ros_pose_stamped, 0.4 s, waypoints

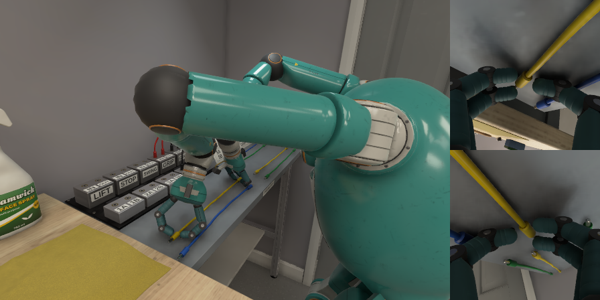R 407 -41 857, 0 -50 -86, 89 -40 23, 16, tips 0 -17 130, 12 16 131, -12 16 130. L 402 327 856, -1 50 -87, -87 -43 -24, 16, tips 0 17 129, 12 -16 131, -12 -16 130. Base. Camera 59 721 1262, 45 -83 -33, -87 -49 3
right_pose: {position: {x: 0.4074, y: -0.0413, z: 0.8567}, orientation: {x: 0.825, y: 0.502, z: -0.133, w: 0.223}}
right_gripper: {position: 0.0162}
right_thumb: {thumb_x: 0.0000, thumb_y: -0.0173, thumb_z: 0.1298}
right_index: {index_x: 0.0115, index_y: 0.0164, index_z: 0.1309}
right_middle: {middle_x: -0.0115, middle_y: 0.0156, middle_z: 0.1303}
left_pose: {position: {x: 0.4021, y: 0.3272, z: 0.8559}, orientation: {x: -0.836, y: 0.485, z: 0.132, w: 0.222}}
left_gripper: {position: 0.0157}
left_thumb: {thumb_x: 0.0000, thumb_y: 0.0169, thumb_z: 0.1293}
left_index: {index_x: 0.0115, index_y: -0.0161, index_z: 0.1309}
left_middle: {middle_x: -0.0115, middle_y: -0.0157, middle_z: 0.1304}
base: {forward: 0.0000, left: 0.0000, turn_left: 0.000}

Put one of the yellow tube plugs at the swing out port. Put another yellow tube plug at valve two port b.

right_pose: {position: {x: 0.4074, y: -0.0413, z: 0.8537}, orientation: {x: 0.825, y: 0.502, z: -0.134, w: 0.223}}
right_gripper: {position: 0.0080}
right_thumb: {thumb_x: 0.0000, thumb_y: -0.0137, thumb_z: 0.1298}
right_index: {index_x: 0.0115, index_y: 0.0114, index_z: 0.1309}
right_middle: {middle_x: -0.0115, middle_y: 0.0129, middle_z: 0.1310}
left_pose: {position: {x: 0.4023, y: 0.3263, z: 0.8527}, orientation: {x: -0.835, y: 0.485, z: 0.132, w: 0.223}}
left_gripper: {position: 0.0064}
left_thumb: {thumb_x: 0.0000, thumb_y: 0.0123, thumb_z: 0.1295}
left_index: {index_x: 0.0115, index_y: -0.0111, index_z: 0.1309}
left_middle: {middle_x: -0.0115, middle_y: -0.0112, middle_z: 0.1304}
base: {forward: 0.0000, left: 0.0002, turn_left: 0.000}
